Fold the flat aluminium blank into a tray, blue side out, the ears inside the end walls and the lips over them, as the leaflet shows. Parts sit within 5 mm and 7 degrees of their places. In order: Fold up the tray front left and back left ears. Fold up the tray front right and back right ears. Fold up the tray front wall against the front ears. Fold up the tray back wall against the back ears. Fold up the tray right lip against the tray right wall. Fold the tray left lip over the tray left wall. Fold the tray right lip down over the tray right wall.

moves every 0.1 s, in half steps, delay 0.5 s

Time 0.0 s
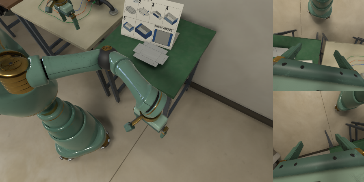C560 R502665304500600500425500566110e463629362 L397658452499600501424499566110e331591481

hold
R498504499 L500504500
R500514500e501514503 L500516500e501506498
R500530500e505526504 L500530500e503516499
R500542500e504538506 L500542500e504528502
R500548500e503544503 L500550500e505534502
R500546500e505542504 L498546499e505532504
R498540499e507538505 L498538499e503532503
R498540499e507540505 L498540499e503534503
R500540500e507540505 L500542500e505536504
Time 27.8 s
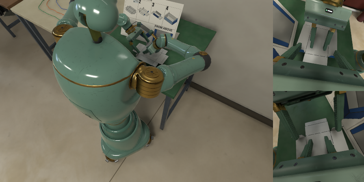C560 R500727463446576537557500582040e566665384 L498722465558570458442499419110e400654489

hold
hold
L498504504
L501502502
L503500501
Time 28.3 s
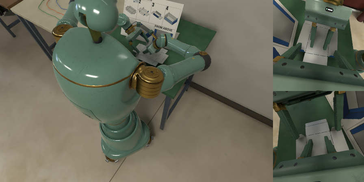C560 R500727463446576537557500582040e566665384 L498722466558570458442499419110e399655489

L504496499501498502500
L508488497
L507482495
L505488497
hold
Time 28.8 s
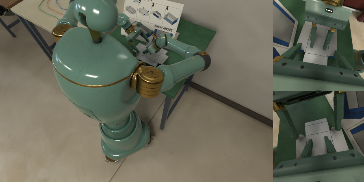C560 R500727463446576537557500582040e566665384 L498721465558570458442499419110e399654489

hold
hold
hold
L501500502
hold
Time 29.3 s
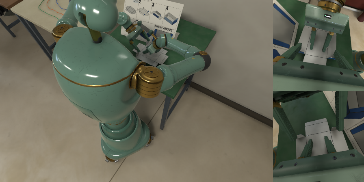C560 R500727463446576537557500582040e566665384 L499719465558571459443499418110e401652489

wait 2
R503512498 L501500502
R503504498
R503498498 L503498501
R505492497499500498503 L503498498500500500493
R507484493500500500500 L504498495
R513482486501500502506 L505500494501500502487
R523484481502500503500 L509500492
R531488478503500505513 L513500491502500503486
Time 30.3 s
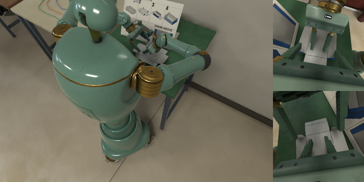C560 R500727463447576536557501582040e566665384 L500719465558571459443499418110e401652489

R538494474505500507500 L518502487502500503500
R541496471506500508522 L521502485503500505484
R548498467507500510500 L525504483505500507500
R553500463507500510520 L530506479505500507486
R556500461507500510500 L530508477505500507500
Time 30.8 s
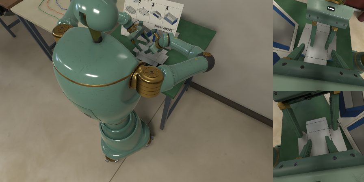C560 R505724460446575537557501582058e569663380 L501719464557572459443499418077e403651489

R554500462508500511509 L530510477505500507494
R548502464508500511500 L527512479505500507500
R543502470507500510500 L523512484
R536502475505500507500 L518512487502500503500
R528504478505500507500 L512514489502500503500
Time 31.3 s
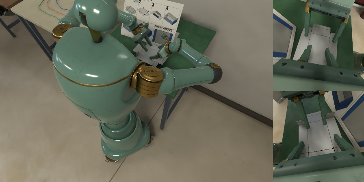C560 R517723452440568542557500582101e575666365 L508720459553576462442499418046e413648489

R522506482505500507500 L510512490
R518510487502500506500 L509512492
R512508492 L505508497
hold
hold
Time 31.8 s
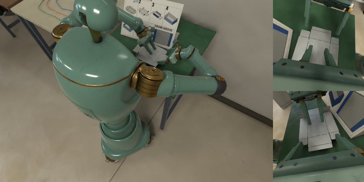C560 R529723443435560546557500582110e577669351 L515723455549579464442498418040e424646487

hold
L499500498
R498502501 L499500498501500502500
R496508501 L499504496
R493516500 L501508494
R493522500 L502510496
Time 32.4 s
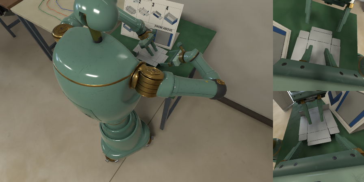C560 R533725441433558547557501582110e577670347 L516725453549580464442499418040e427647486

R492522503 L501508497
R493520505 L501508497
R493518505 L499508498
R492512506 L500508500
R492508506 L500510500
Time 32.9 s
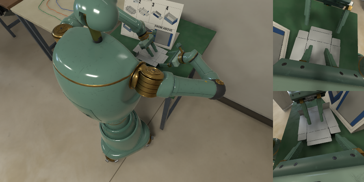C560 R532727441433558547557501582110e576671348 L517727453548580465442498418040e428647486

R492508506 L500512500
R492508506 L499516498
R490504507 L499518498
R493500507 L499520498
R496500505
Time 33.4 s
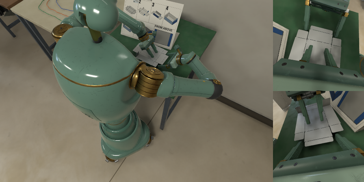C560 R530732443433558547557501582110e575674350 L517728452549580465442499418040e428648486

hold
hold
hold
hold
hold
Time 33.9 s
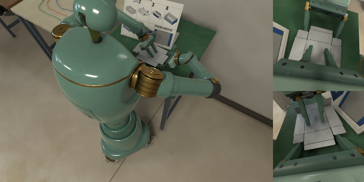C560 R528733444433558547557501582110e574676352 L517728452549579464442499418040e428649486

R504500502
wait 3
R501496502
R500492500
R500490500
R498486501
R498480504
R496480505
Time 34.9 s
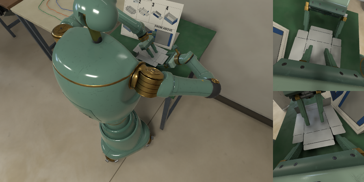C560 R528733444433558547557501582110e574676352 L517728452549579464442499418040e428649486

R496482505
R495484506
R495486506
R493486507
R493486507
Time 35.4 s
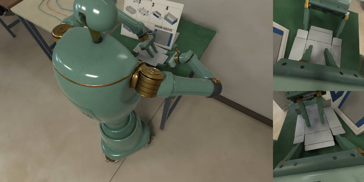C560 R528731444433558546558501582110e575674352 L517728452549579464442499418040e428649486

R491488508e502492506
R490488510e502494506 L501520497501500502500
R489488508e501498504
R489490508e499500506
R487490509
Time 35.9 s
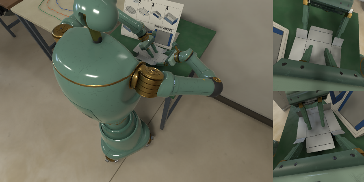C560 R527728445433558546558501582110e575673352 L517728452549580465442499418040e428649486

R485492510
R485492510
R485494510
R487496509
R487498509
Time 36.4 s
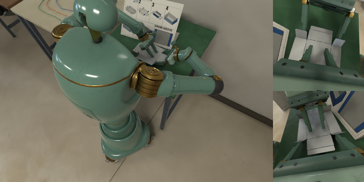C560 R526727446434559546558501582110e576671353 L517728452549580465443499418040e428649486

R487498509
hold
R490500507
R490500507
hold
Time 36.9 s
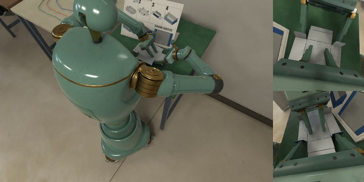C560 R524726447433558546558501582110e575671354 L517728452549580465443499418040e428649486

hold
hold
hold
R492500506501498502500
R493498505
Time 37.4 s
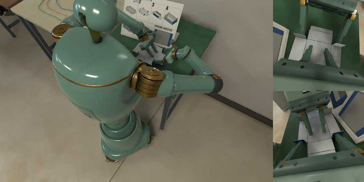C560 R523726447433558547558501582110e575671355 L517728452549580465443499418040e428649486

R496496501501498502500
R502494496501498502485
R508494490501500502500
R514498485500502500461
R508500480500504500500
R499502474501506502464
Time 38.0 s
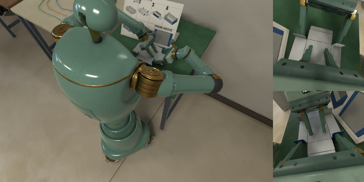C560 R523725447433558546557501582110e575672355 L517728452549580465443499418040e428649486

R486502466502508503500
R479502459502512503465
R472502453502514503500
R472502453502514503500
R477502460502512503500
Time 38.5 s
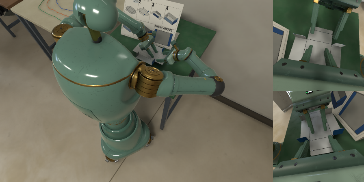C560 R524724444434557548559500581051e576671351 L517728452550579465443499418040e428649486

R481502469502512503500
R485508481502510503500
R487514492503508505500
R489524498503508505500
R488530501502506503500
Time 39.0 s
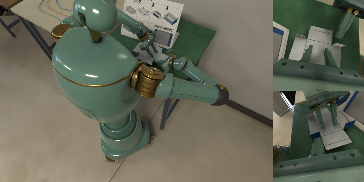C560 R518725432438555557568500574000e577669339 L517728452550579465443499418040e428649486

R488528504501504502500
R488524508501504502500e499508520
R488516511e502504523
R489508512
R490506514
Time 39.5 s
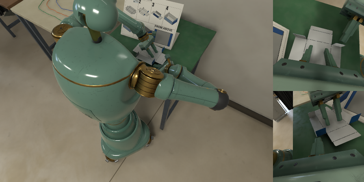C560 R514728429442551564574500567000e576671335 L517728452550579465443499418040e428649486

R490504514
R494502509
hold
hold
hold
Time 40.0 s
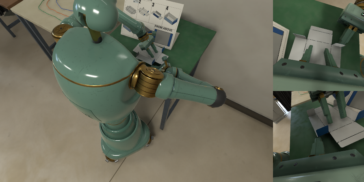C560 R510733431443550565575501566000e576673339 L517728452550579465443499418040e428649486

R499498503
R499494503
R498490501
R497484502
R495482503
R496484505
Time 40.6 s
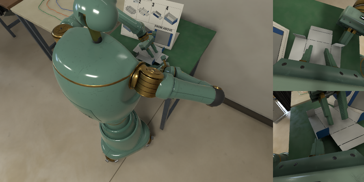C560 R509733432443550565575501566000e575675341 L517728452550579465443499418040e428649486

R496482505
R497480507
R497482507
R498482508
R500480510
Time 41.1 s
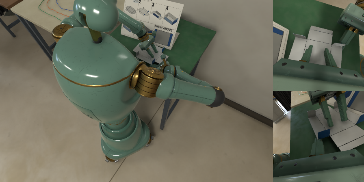C560 R509731433443551565575501566000e575675340 L517728452549580465442499418040e428649486

R499480513
R500480514e504490512
R501480516
R503482515
R503484515
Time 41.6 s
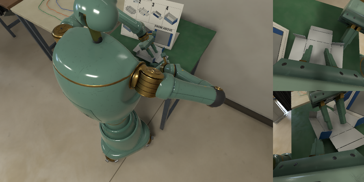C560 R509729433443551565575501566000e575674340 L517728452549580464442499419040e428649486

R504486517
R504488517
R503490515
R502492513
hold
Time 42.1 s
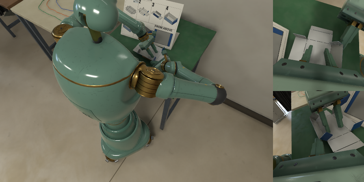C560 R510726435443551564575501566000e576672342 L517728452549580464442499419040e428649486

R502494510
R502494510
hold
hold
R504494512
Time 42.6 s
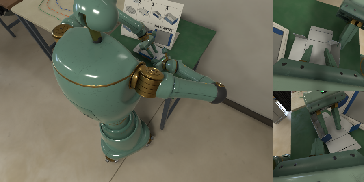C560 R511724437443551564575501566000e576671343 L517728452549580465442499418040e428649486

R506494515
R506494515
R506494515
R506496515
R505496514
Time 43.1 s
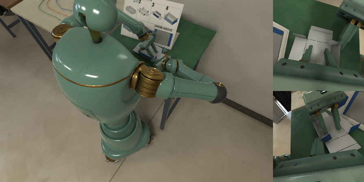C560 R511724437443551564575501566000e576671343 L517728452549580465442499418040e428649486

hold
hold
hold
R506496513
R507496514
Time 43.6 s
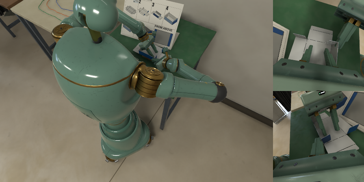C560 R512724438442551564575501566000e576671344 L517728452549580465443499418040e428649486

R507496514
hold
hold
hold
R500496500
R498496490
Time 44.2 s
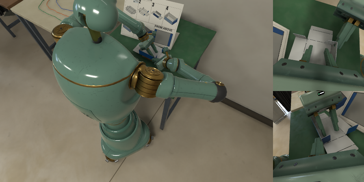C560 R512724439442551564575501566000e576671344 L517728453549580465443499418040e428649486

R500498483
R504500481
R512500482
R521500485500498500500e504484485
R524502488500496500500e504488488
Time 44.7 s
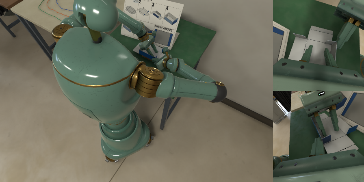C560 R512724439442550564575501566000e576671344 L517728453550579465443499418040e428649486

R523502494500494500500
R520500508500492500500
R522500521500490500500
R526500533500488500500
R534500545500488500500
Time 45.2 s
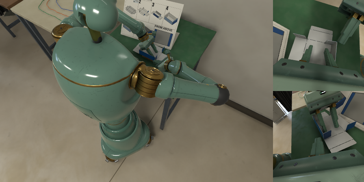C560 R515723434442550565575500567000e577669339 L517728453550579465443499418040e428649486

R541500552500488500500
R544500557500486500500
R547500557500486500500
R546500556500486500500
R541500552500488500500
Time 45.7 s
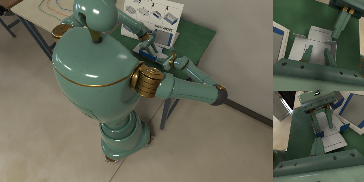C560 R521724439437550559568500573000e576671340 L517728453550579465443499418040e428649486

R534502549499490498500
R527500539499490498500
R518502526500492500500
R509510516500496500500
R501518512502496499500
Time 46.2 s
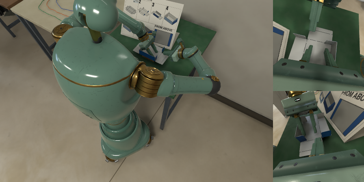C560 R533723453429549550558501581000e574675355 L517728453550579465443499418040e428649486

R498528511
R495534511499498498500
R494532509499498498500
R492524510500498500500
R492516510
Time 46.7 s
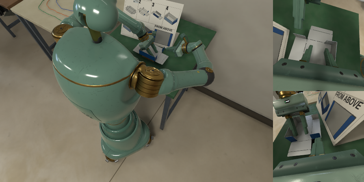C560 R538725461426550545552501585000e570675368 L517728453550579465443499418040e428649486

R491508511
R485504510
R484502511
R490502507
hold
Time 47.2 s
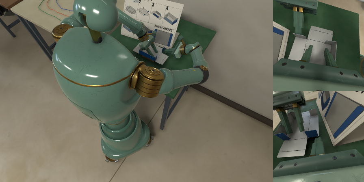C560 R536732464425550543550500587000e566679374 L517728453550579465443499418040e428649486

hold
hold
R498496501
R497494502500498500500
R497490502
